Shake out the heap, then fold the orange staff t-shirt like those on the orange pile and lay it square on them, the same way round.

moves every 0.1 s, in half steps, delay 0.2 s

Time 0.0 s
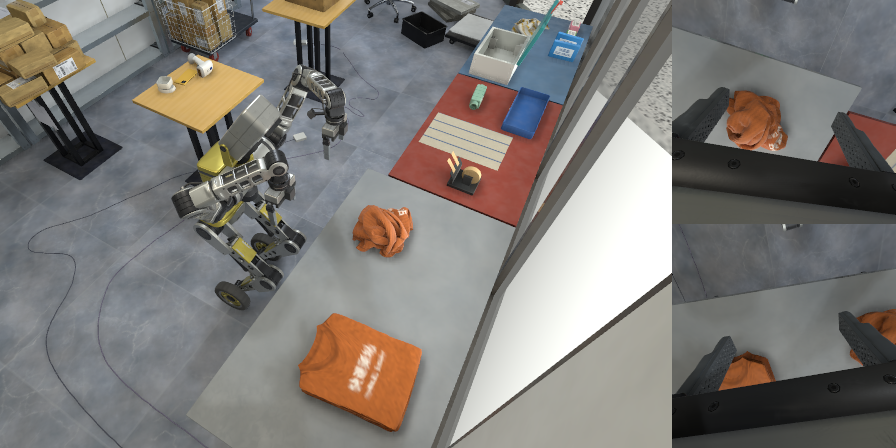C553 R461766467500600500543500590110e395735450 L502764541500600500543500590110e473731603

hold
B504500500
B514500500
B528500500
B540500500
B550500501
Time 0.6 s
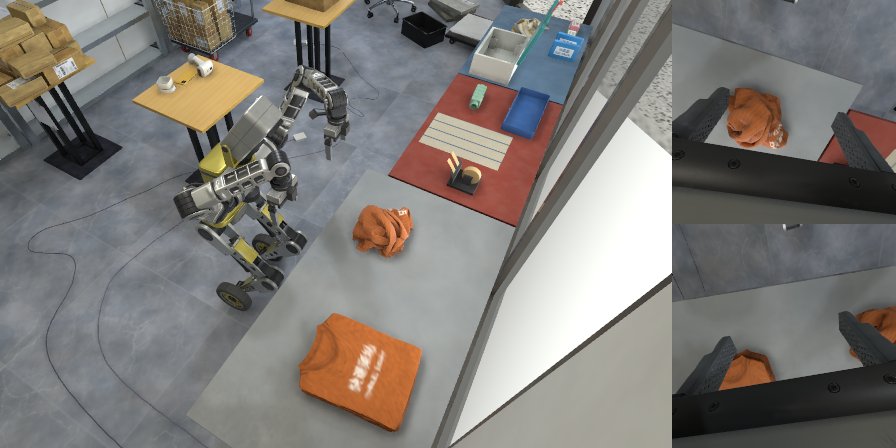C553 R466765465500600500543500590110e401735447 L508763538500600500543500590110e479731601

B556500501
B559500501
B559500500
B555500500
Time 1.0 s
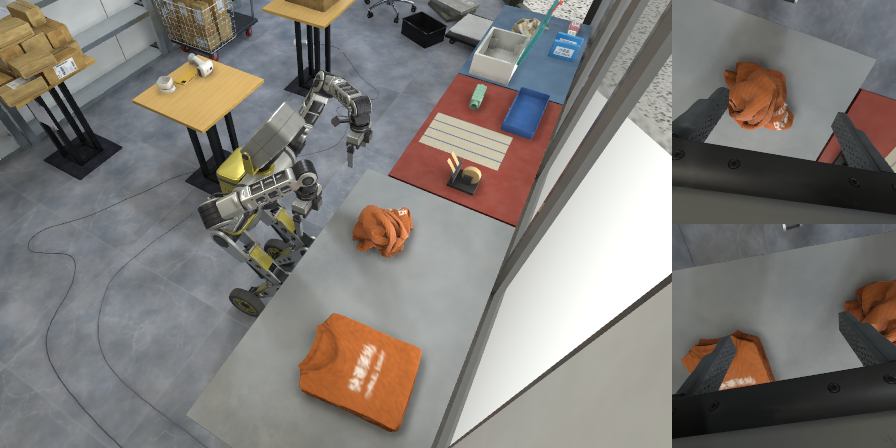C553 R488766454500600500543500590110e423735437 L530764528500600500543500590110e501731590

B548500500
B537500501
B525500501
B512500500
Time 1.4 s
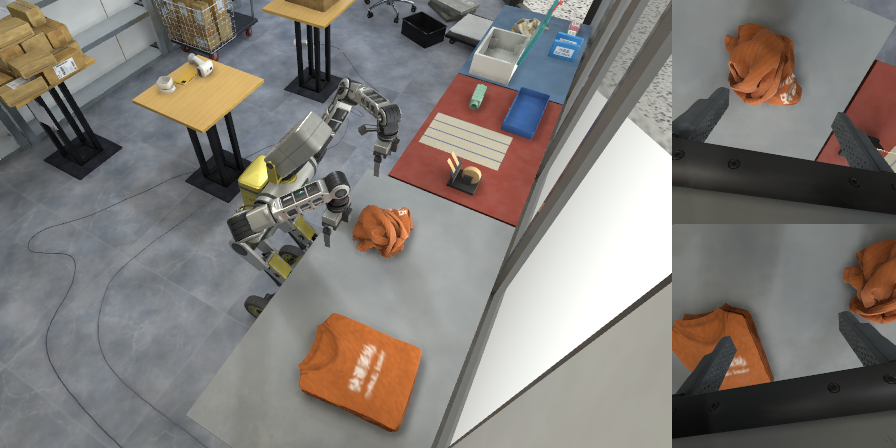C553 R508766445500600500543500590110e442735427 L550764519500600500543500590110e520731581

hold
hold
hold
hold
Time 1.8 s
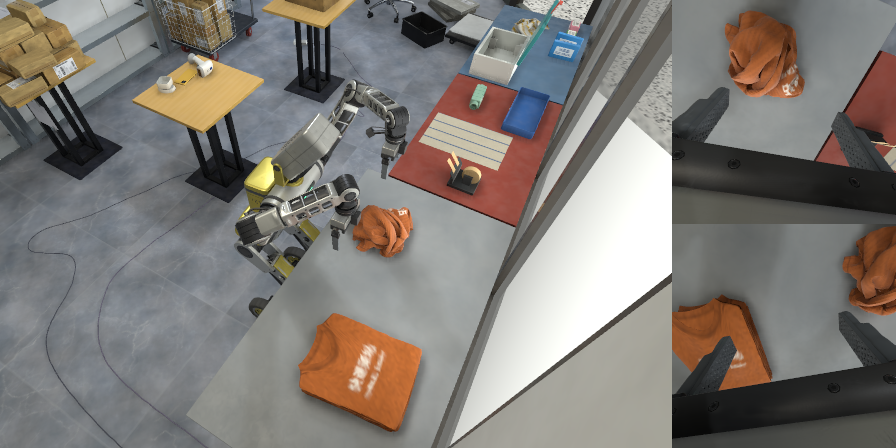C553 R510766444500600500543500590110e445735426 L552764518500600500543500590110e523731580

hold
hold
L503504501500494500500
L504508500500488500500e510506502
L509512500500482500500e518510504
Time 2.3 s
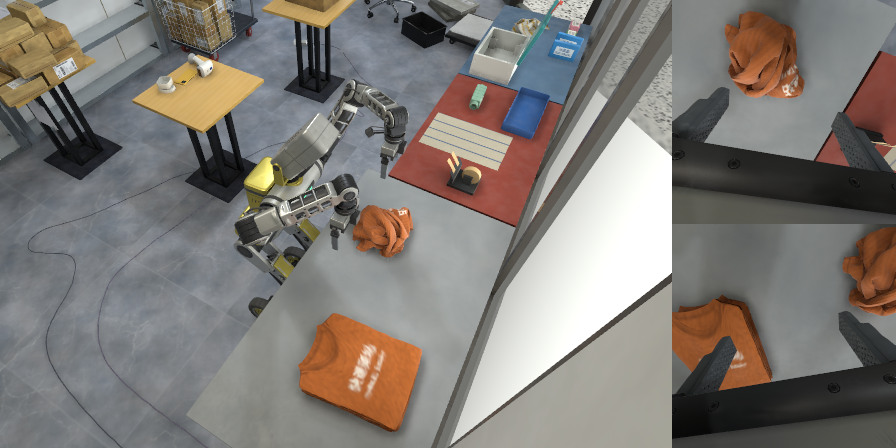C553 R511766444500600500543500590110e445735426 L552764518500600500541500591110e523731580

L512514501500476500497e521512505
L513518500500470500500e521514505
L513520500500468500500e518514504
L513520500500466500500
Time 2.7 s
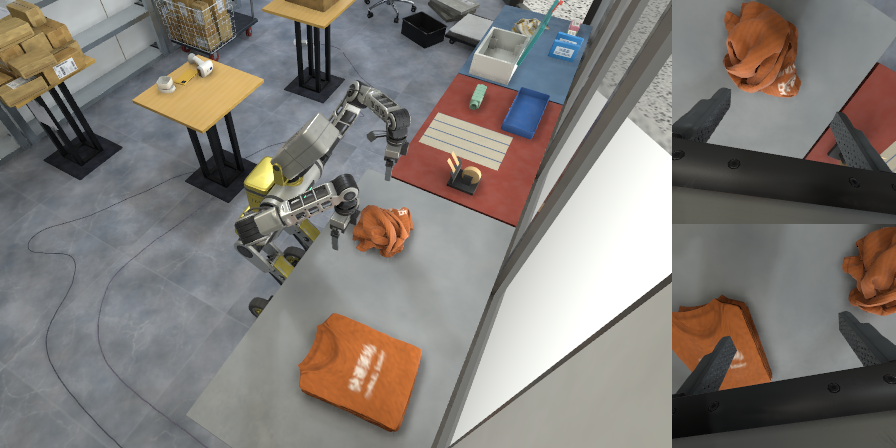C553 R511766444500600500543500590110e445735426 L555767518500600500524500597107e527733581

L513520500500466500497
L513520500500468500500e510506502
L515520499500468500500e515512503
L515520499500466500500
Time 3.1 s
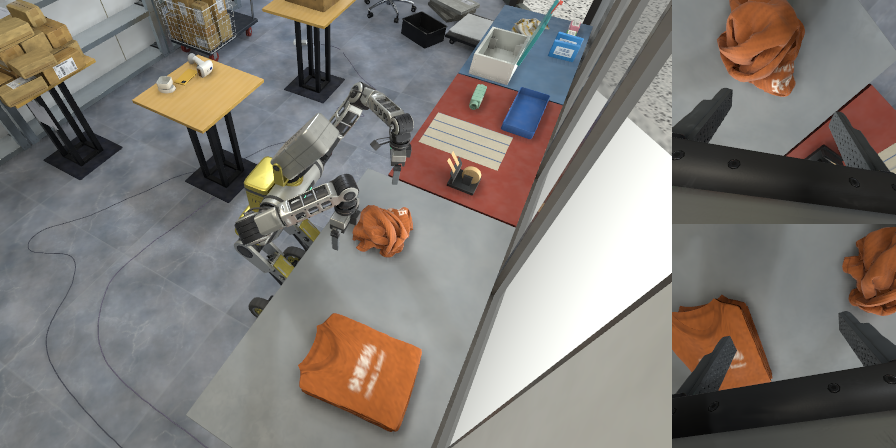C553 R511766444500600500543500590110e445735426 L558772518500600500498500600104e529735581

L513520500500466500500
L513520500500468500500e510508502
L515520499500468500496e515512503
L515520499500468500500e511508504
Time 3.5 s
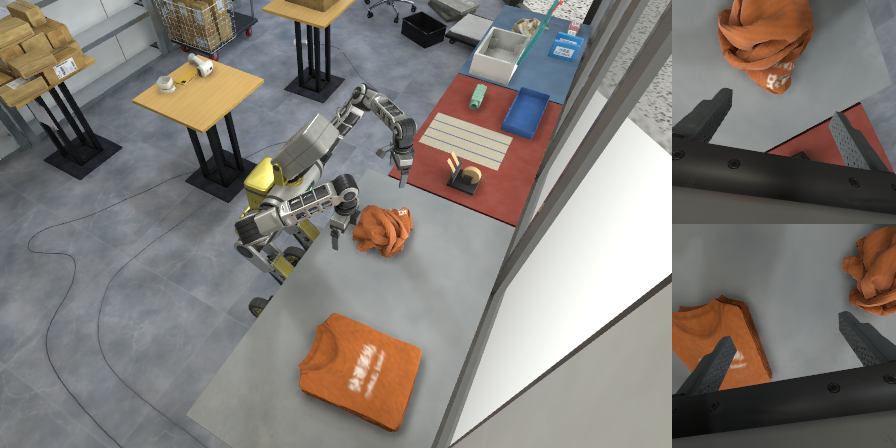C553 R511766444500600500543500590110e445735426 L561776518500600500473500596104e532737581

L513520500500468500500
L513520500500468500500
L513520500500466500500
L513520500500466500500e507508501
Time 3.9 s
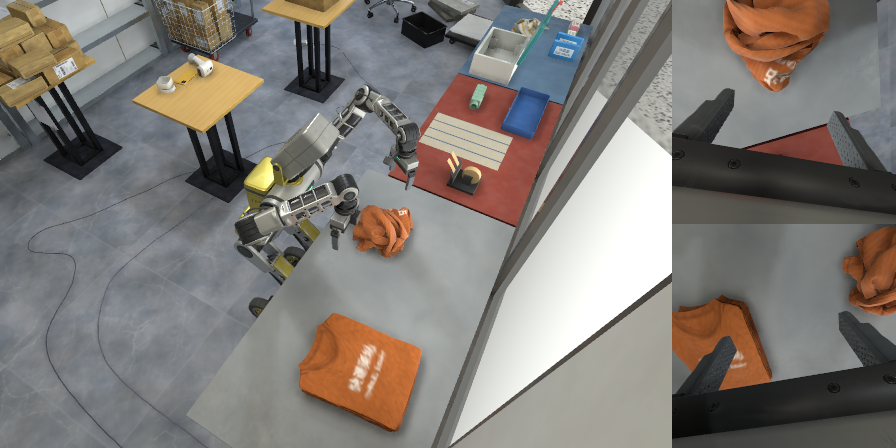C553 R511766444500600500543500590110e445735426 L564781517500600500449500586100e533738581

L515520499499468498496e513512503
L516520501500468500500e512510501
L514518502500468500500e512510501
L513518500500466500500e509510500
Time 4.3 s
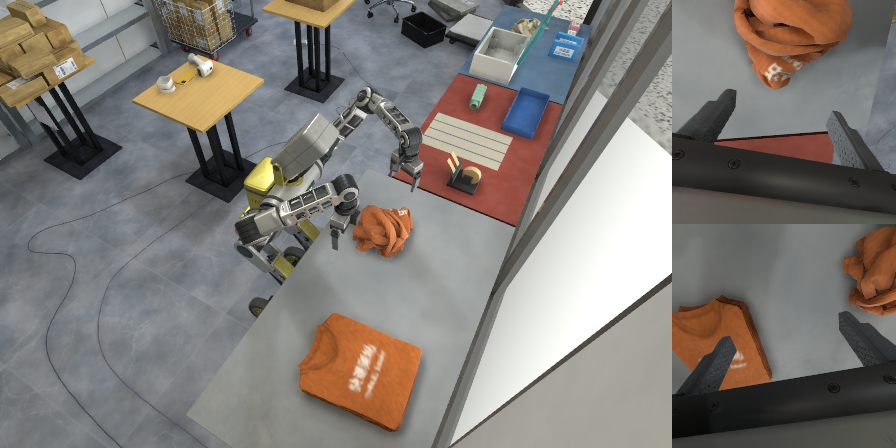C553 R511766444500600500543500590110e445735426 L567785517500600500429500570096e536740581

L513520500500466500497e509510500
L515520499500468500500e509510500
L513520500500468500500e512510501
L513520500500466500500e510510502
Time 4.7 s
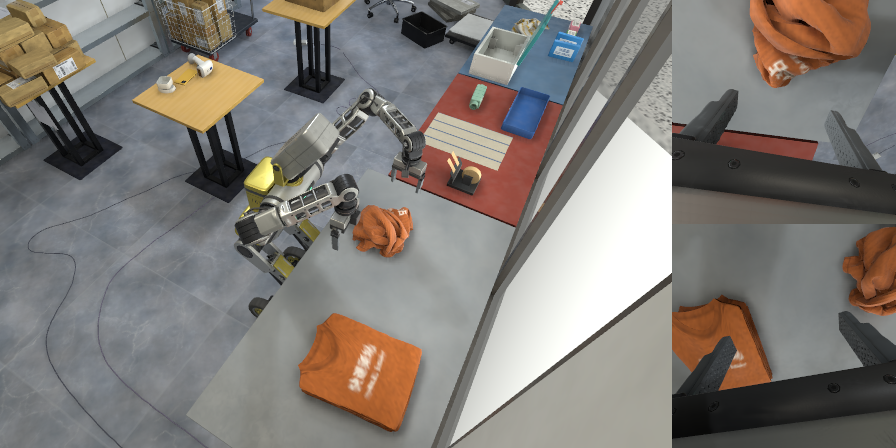C553 R511766444500600500543500590110e445735426 L571790517500600500413500550093e538742581

L513520500500468500500e509510500
L515520499500468500500e509510500
L515520499500466500496e511512499
L514520502500466500500e509510500
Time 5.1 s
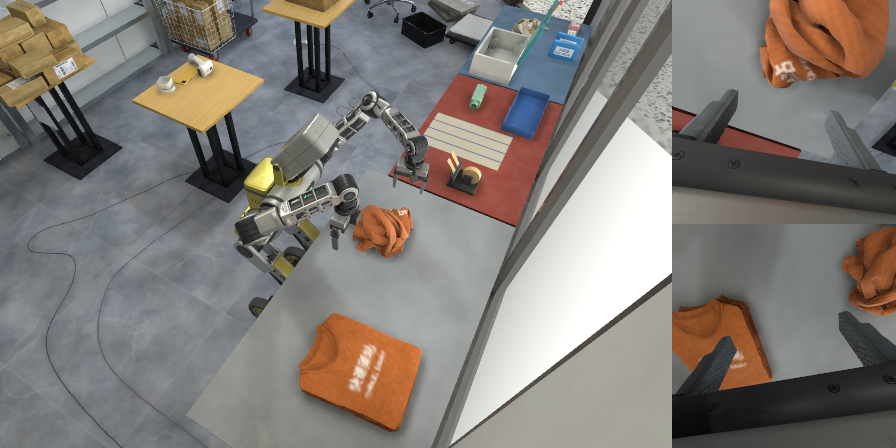C553 R511766444500600500543500590110e445735426 L574794517500600500403500526093e540744581

L513520500500468500500e509510500
L515520499500468500500e511510499
L515520499499468498500e511512499
L513520500500468500500e509512500
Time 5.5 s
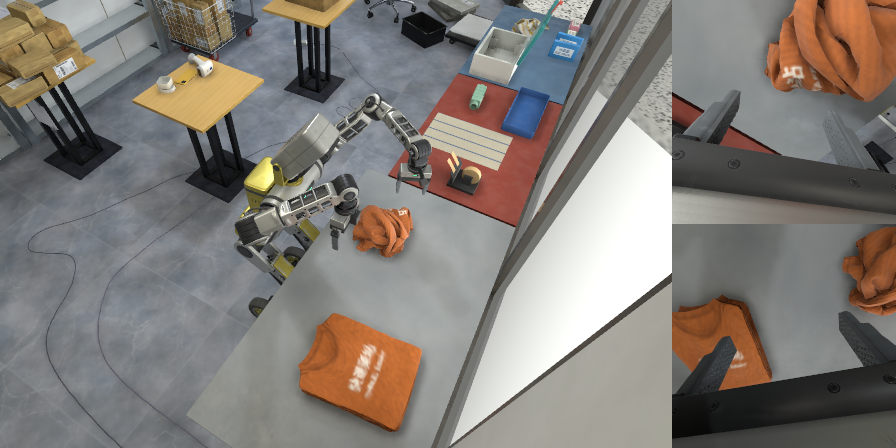C553 R511766444500600500543500591110e445735426 L577799517500600500400500500089e542747580

L513520500500468500496e511512499
L513520500500466500500e510512497
L513520500500466500500e511514499
L513520500500468500500e510512497
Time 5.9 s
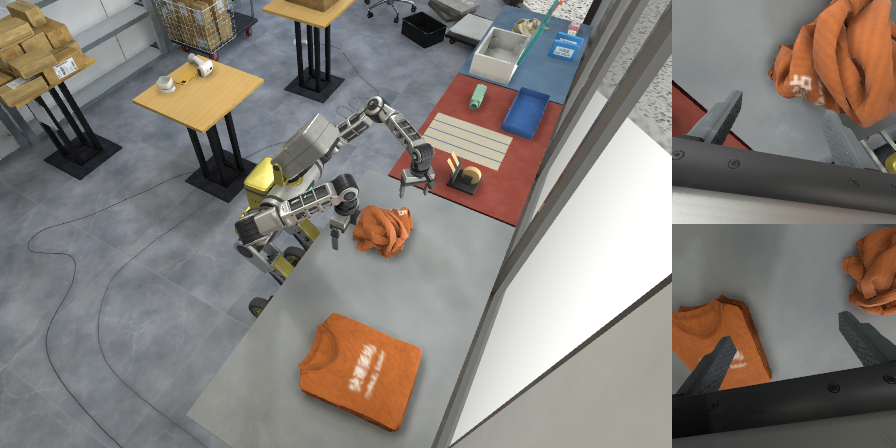C553 R511766444500600500543500590110e445735426 L580803517500600500403500475085e545750580

L513520500500468500500e510512497
L513516500500472500500e508510498
L512514501500476500497
L509512500500482500497
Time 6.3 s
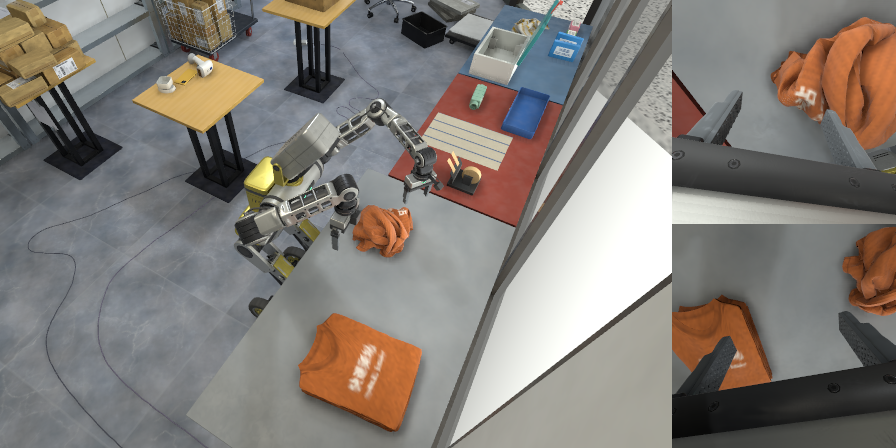C553 R511766444500600500543500591110e445735426 L583807517499600500412499452085e547752580

L504508500500488500500e504508500
Le504508503
L500502500500498500500
hold
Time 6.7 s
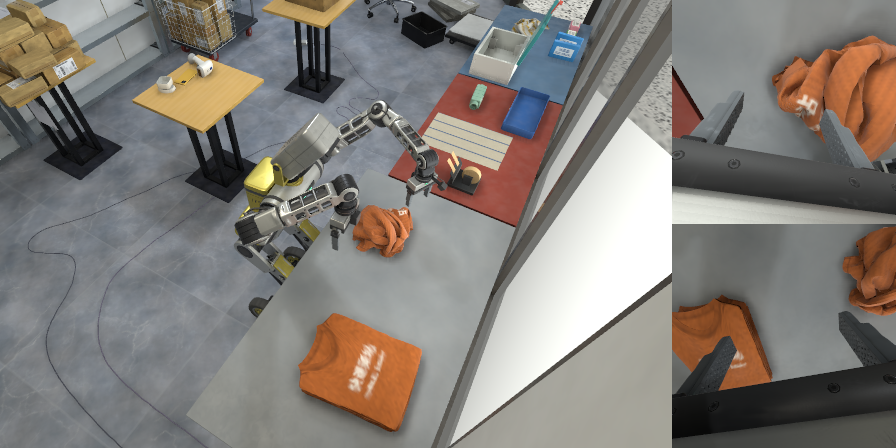C553 R511766444500600500543500590110e445735426 L584809517499600500417499444082e548754580

hold
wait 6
L498508496500504500497
L497518495500510500489
L498530492500516500500
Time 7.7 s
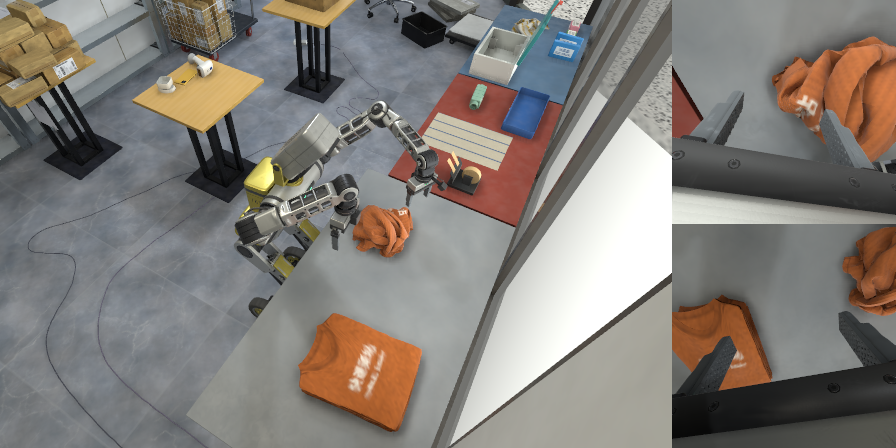C553 R511766444500600500543500590110e445735426 L584809517500600500417499444082e548754579

L499540489499520498490
L498548487499522498500
L496552488500524500491
L496554493500524500500
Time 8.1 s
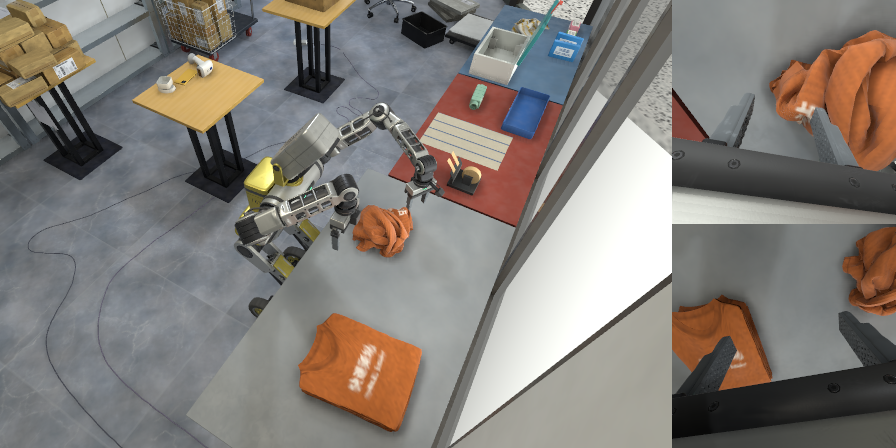C553 R511766444500600500543500590110e445735426 L584817515500600500411500455061e550757579

L497554495500524500500
L498554496500516500500
L498554496500508500500
L497548499
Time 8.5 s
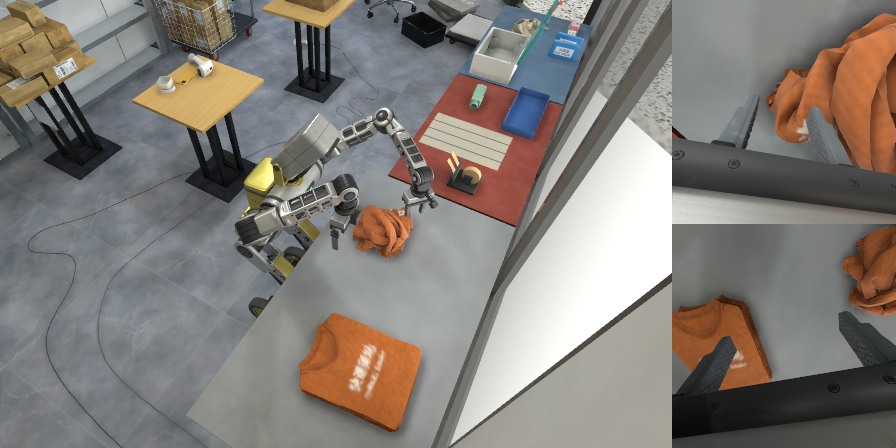C553 R511766444500600500543500590110e445735426 L583829513500600500404500472052e553763578

L498538501500502500500
L498530501500502500500
L500522500e502502495
L500512500
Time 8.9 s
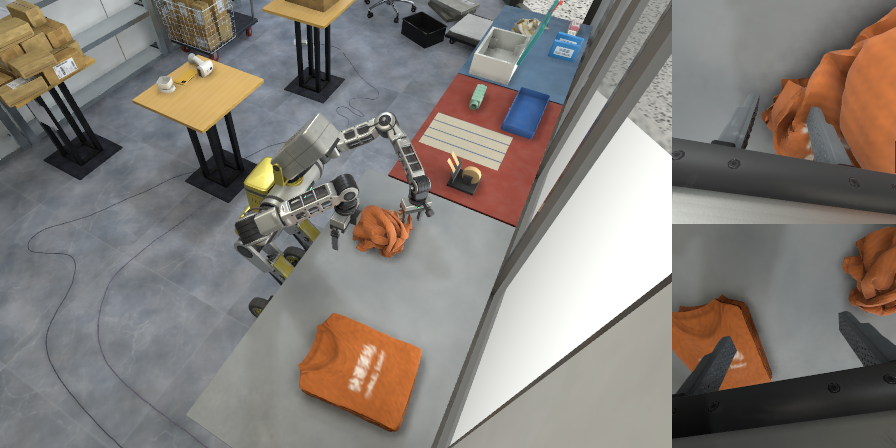C553 R511766444500600500543500590110e445735426 L583839513500600500403500475052e555766577

hold
hold
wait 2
L500502500500500500487
hold
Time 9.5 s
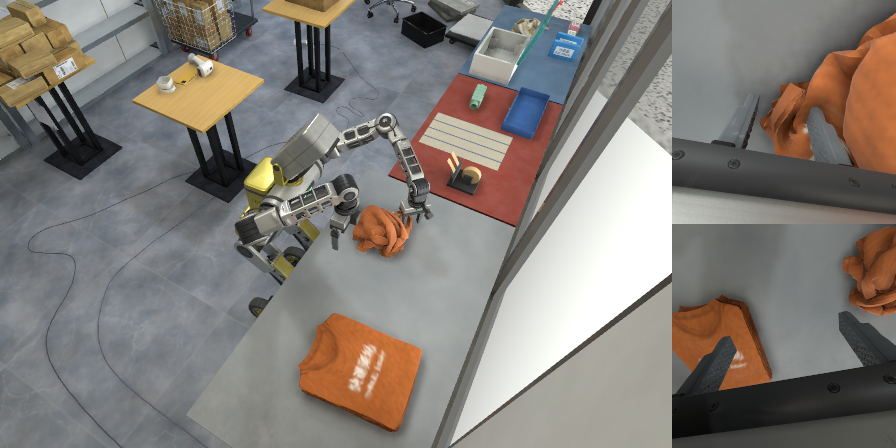C553 R511766444500600500543500590110e445735426 L582841513500600500403500475052e555766577

hold
L501502502500500500487
hold
L500500500500500500490
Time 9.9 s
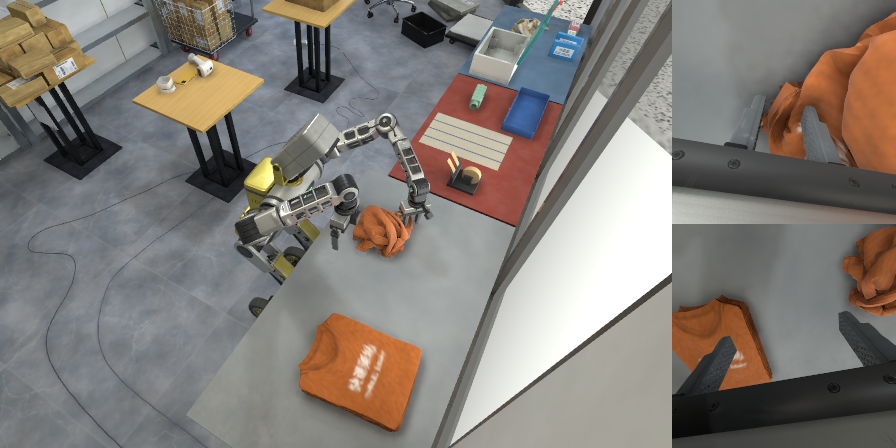C553 R511766444500600500543500590110e445735426 L582841513499600500403499475026e555766577

L500500500502500499490
L502500499501500497497
hold
L500502500500500500497
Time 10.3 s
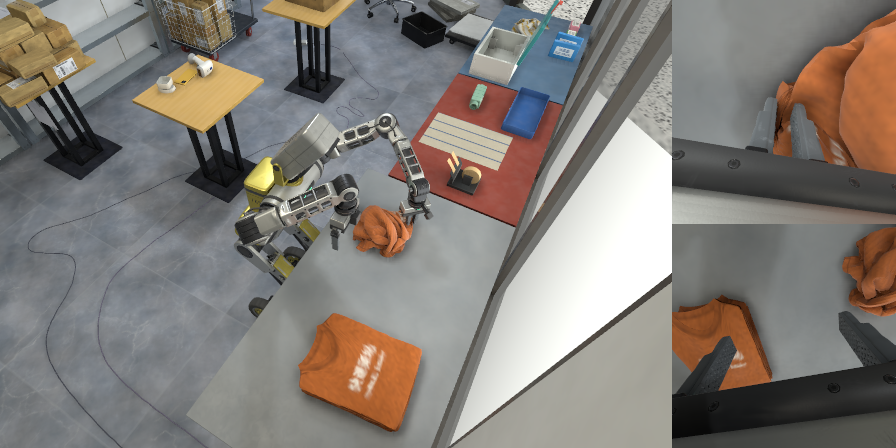C553 R511766444500600500543500590110e445735426 L582841513500600500403500475014e555766577

hold
L500502500500500500495
L500500500500500500495
hold
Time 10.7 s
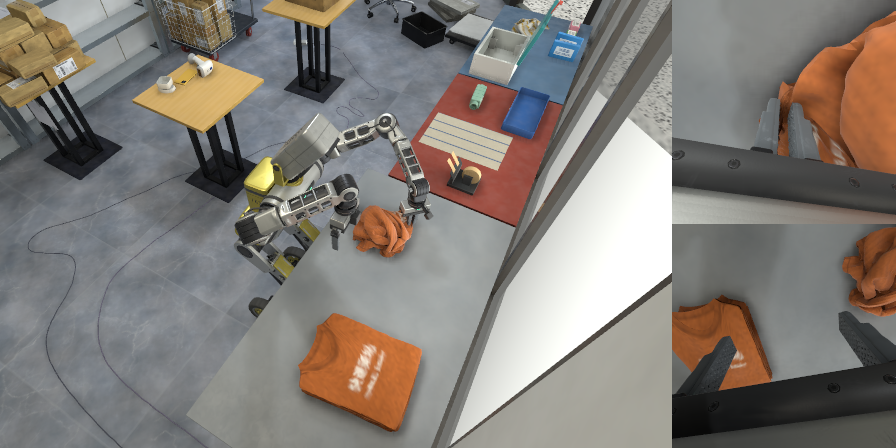C553 R511766444500600500543500590110e445735426 L582841513500600500403500475004e555766577

hold
hold
hold
L500502500
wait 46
R500496500 L500498500
R500488500e500488500 L500488500e501488502
R500478500e500474500 L500478500e501476502
R500468500e499464498 L500468500e500466500
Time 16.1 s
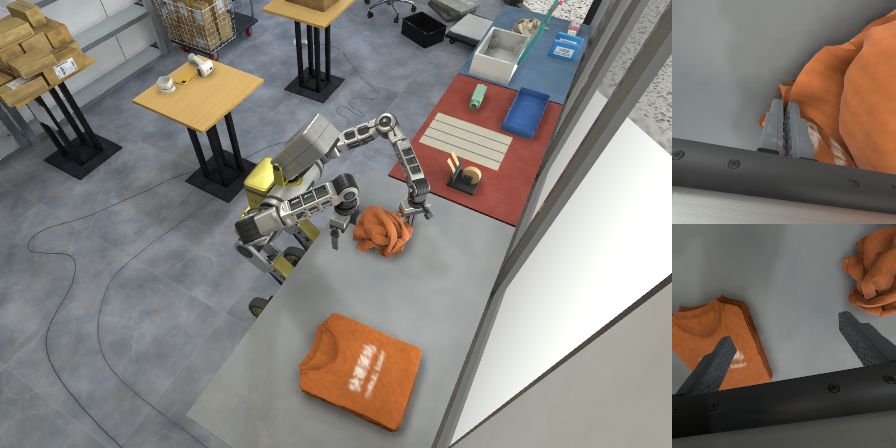C553 R511764444500600500543500591110e445734426 L582839513500600500403500475004e555765577

R500458500e500460500 L500460500e500460500
R500450500e504458503 L502450499e498456501
R500452500e504458503 L502450499e498456501
R500456500e501458502 L500454500e498456501
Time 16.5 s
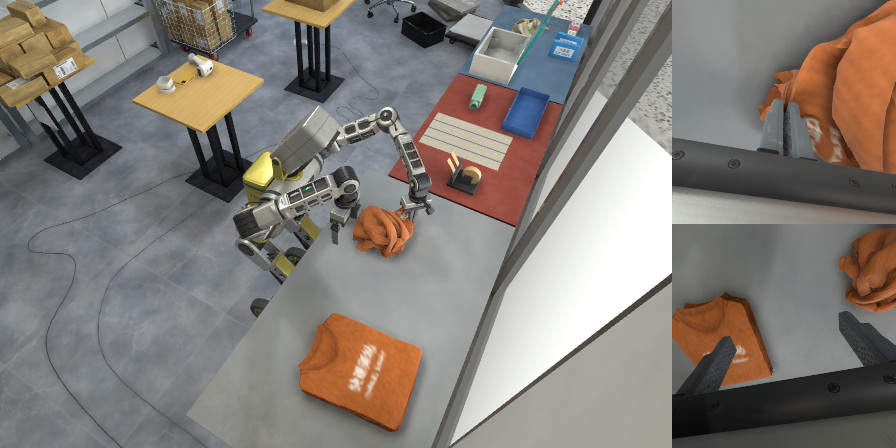C553 R511755444500600500543500590110e445726426 L582830513500600500403500475004e555756577

R500458500e500458500 L500458500e498458501
R500458500e500460500 L500460500e500460500
R500462500e500460500 L500462500e500462500
R500462500e500460500 L500460500e500460500
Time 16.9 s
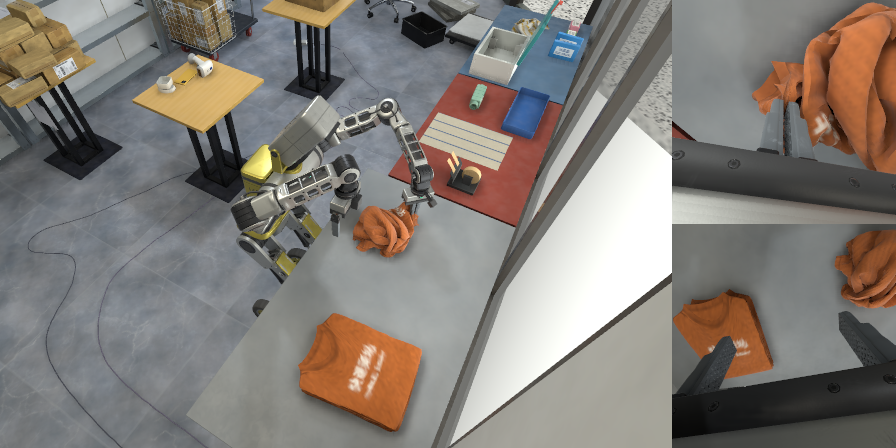C553 R511745444500600500543500590110e446716427 L582821513500600500403500475004e555747577

R500460500e500460500 L500458500e500460500
R500462500e500460500 L500462500e500460500
R500462500e500460500 L500462500e500460500
R500460500e500460500 L500460500e500460500
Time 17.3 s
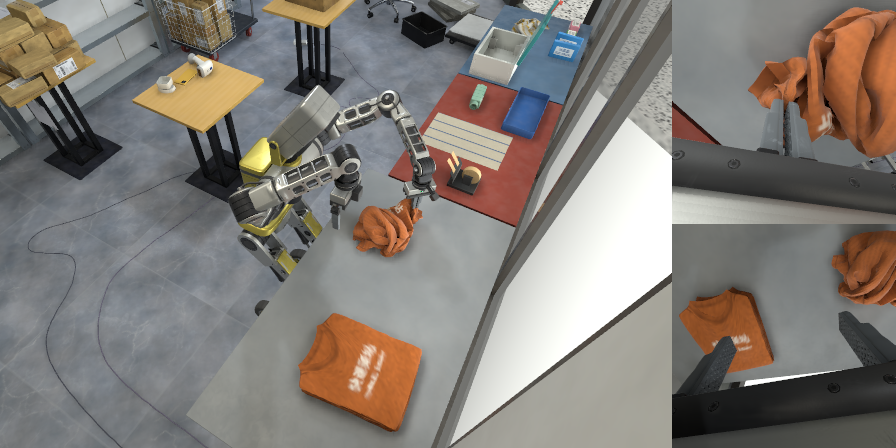C553 R511737444500600500543500590110e446707427 L582812513500600500403500475004e555738577

R500460500e500460500 L500460500e500460500
R500460500e500460500 L500460500e500460500
R500460500e500460500 L500460500e500460500
R500462500e500460500 L500460500e500460500
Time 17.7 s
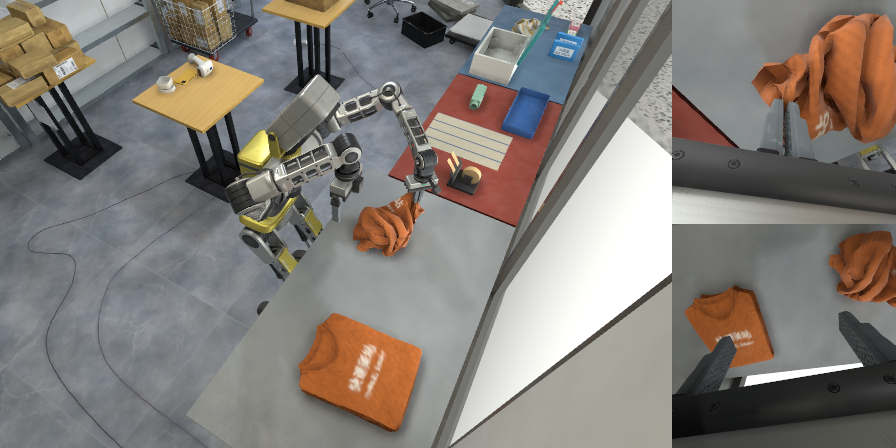C553 R511727444500600500543500590110e446698427 L582803513500600500403500475004e555729577

R500462500e500460500 L500460500e500460500
R500462500e499462498 L500462500e500460500
R498468501e498462496 L500468500e500464500
R500478500e497468495 L500478500e502470499
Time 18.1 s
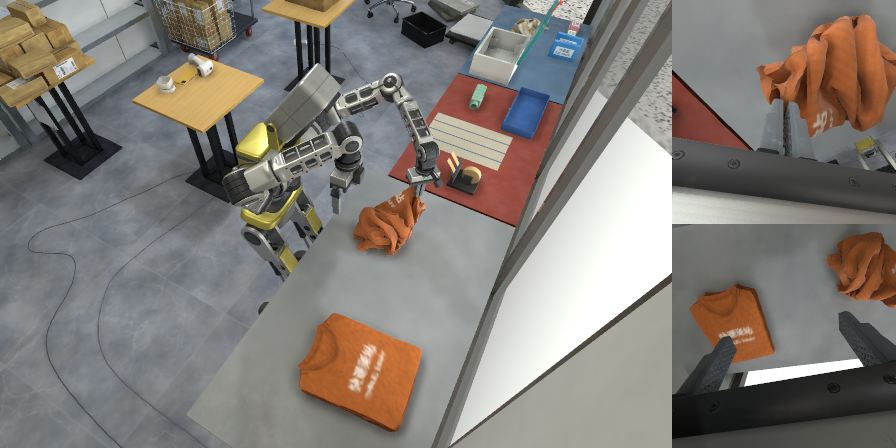C553 R511719444500600500543500590110e446690427 L582794513500600500403500475004e555720577

R500488500e499482498 L500488500e502484499
Le500496500
hold
hold
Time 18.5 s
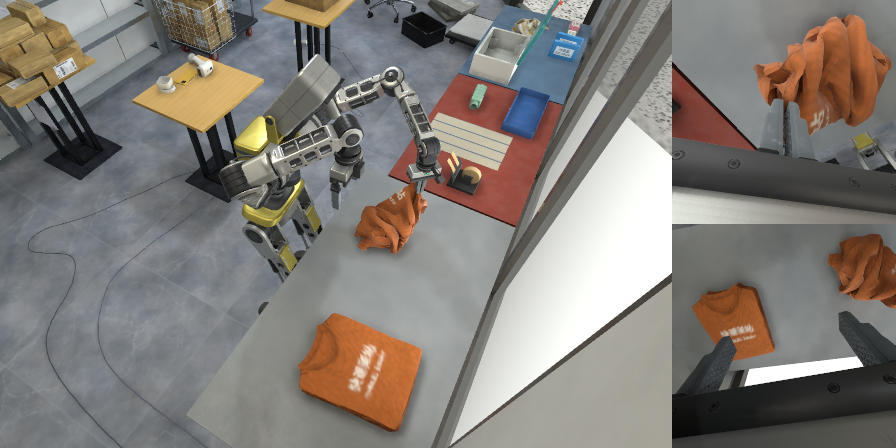C553 R511716444500600500543500590110e445685426 L582791513500600500403500475004e555716577

hold
hold
hold
hold
hold
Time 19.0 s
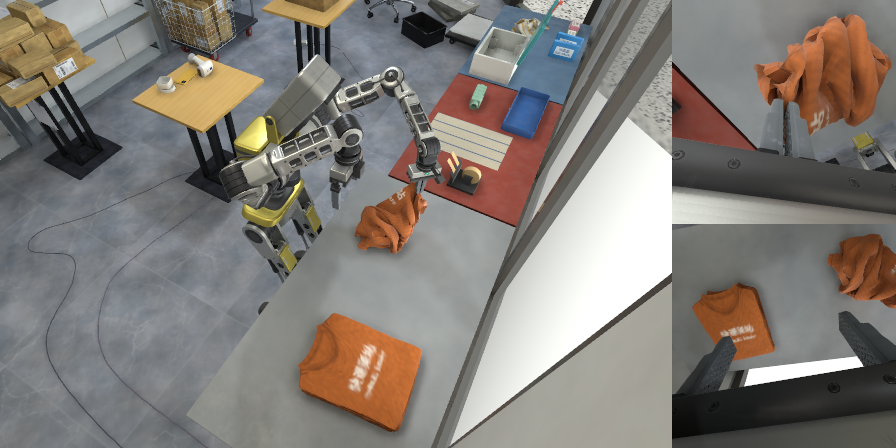C553 R511716444500600500543500590110e445685426 L582791513500600500403500475004e555716577

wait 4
L496486497497500499500
L495470494494498496500
L491454491490496494500
L490440489487494493500
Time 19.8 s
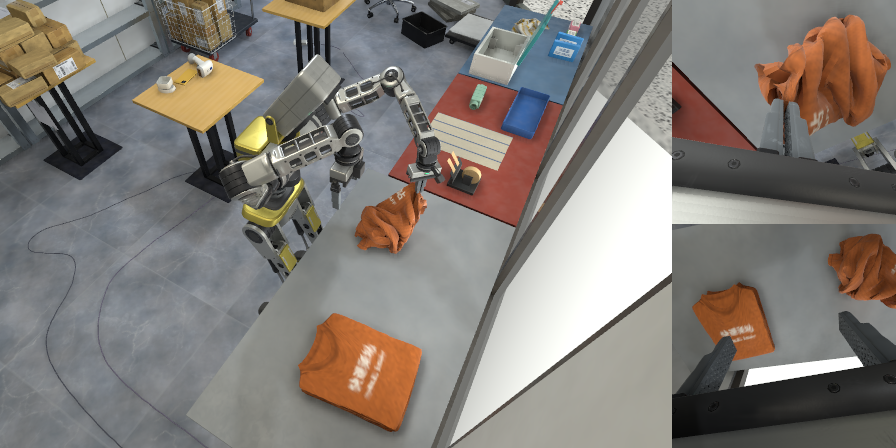C553 R511716444500600500543500590110e445685426 L582789513501600499403500474004e554715578

L487428487486494494500
L486422485485494492500
L486420485485494492500e476468523
L487420487483494493500e475468522
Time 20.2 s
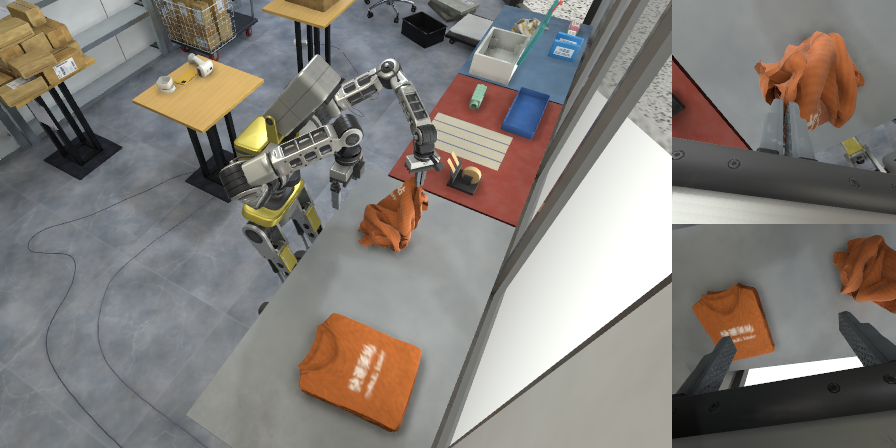C553 R511716444500600500543500590110e445685426 L579775510506599489405503470004e550709584

L488418486483494493500
L488418486485492492500
L489420488484492490500
L489418488484494490500
